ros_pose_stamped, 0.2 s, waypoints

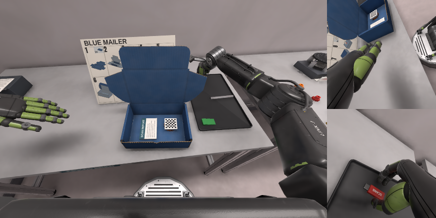R 699 -222 847, 0 0 -100, 99 -10 0, 36, tips 15 21 125, 23 72 125, 6 72 125, -10 40 66, -21 39 60. L 272 416 983, -5 13 -99, -34 93 14, 29, tips 55 -104 74, 27 -143 97, 4 -153 102, -17 -145 98, -40 -122 85. Base. Head 0 52. Camera 97 1 1309, 61 0 -79, 0 -100 0
right_pose: {position: {x: 0.6993, y: -0.2215, z: 0.8468}, orientation: {x: 0.742, y: 0.670, z: 0.001, w: 0.001}}
right_gripper: {position: 0.0359}
right_thumb: {thumb_x: 0.0150, thumb_y: 0.0213, thumb_z: 0.1247}
right_index: {index_x: 0.0235, index_y: 0.0720, index_z: 0.1254}
right_middle: {middle_x: 0.0062, middle_y: 0.0723, middle_z: 0.1252}
right_ring: {ring_x: -0.0096, ring_y: 0.0403, ring_z: 0.0657}
right_little: {little_x: -0.0211, little_y: 0.0393, little_z: 0.0596}
left_pose: {position: {x: 0.2717, y: 0.4160, z: 0.9835}, orientation: {x: 0.171, y: -0.983, z: -0.068, w: 0.013}}
left_gripper: {position: 0.0292}
left_thumb: {thumb_x: 0.0551, thumb_y: -0.1039, thumb_z: 0.0741}
left_index: {index_x: 0.0269, index_y: -0.1431, index_z: 0.0972}
left_middle: {middle_x: 0.0040, middle_y: -0.1531, middle_z: 0.1024}
left_ring: {ring_x: -0.0172, ring_y: -0.1446, ring_z: 0.0979}
left_little: {little_x: -0.0398, little_y: -0.1224, little_z: 0.0851}
base: {forward: 0.0000, left: 0.0000, turn_left: 0.000}
head: {pan: -0.001, tilt: 0.908}

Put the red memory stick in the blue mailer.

right_pose: {position: {x: 0.6991, y: -0.2224, z: 0.8433}, orientation: {x: 0.741, y: 0.671, z: 0.002, w: 0.002}}
right_gripper: {position: 0.0363}
right_thumb: {thumb_x: 0.0149, thumb_y: 0.0217, thumb_z: 0.1247}
right_index: {index_x: 0.0235, index_y: 0.0729, index_z: 0.1254}
right_middle: {middle_x: 0.0063, middle_y: 0.0723, middle_z: 0.1253}
right_ring: {ring_x: -0.0096, ring_y: 0.0394, ring_z: 0.0653}
right_little: {little_x: -0.0207, little_y: 0.0395, little_z: 0.0587}
left_pose: {position: {x: 0.2718, y: 0.4160, z: 0.9837}, orientation: {x: 0.171, y: -0.983, z: -0.068, w: 0.013}}
left_gripper: {position: 0.0284}
left_index: {index_x: 0.0268, index_y: -0.1432, index_z: 0.0971}
left_middle: {middle_x: 0.0034, middle_y: -0.1524, middle_z: 0.1030}
base: {forward: 0.0003, left: 0.0000, turn_left: 0.000}
head: {pan: 0.008, tilt: 0.906}
